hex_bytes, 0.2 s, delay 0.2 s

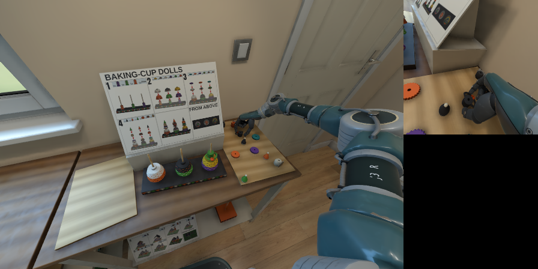R 210 488 537, -20 96 -18, -82 -6 57, 21, tips 15 21 125, 15 72 125, 7 43 74, -10 40 66, -22 39 60. Base. Head -14 43. Camera 1284, 0 69 73, 100 0 0

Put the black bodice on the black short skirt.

800800800800800800D6B7FF8488088007D0800800800800800800800800800800800800800800800
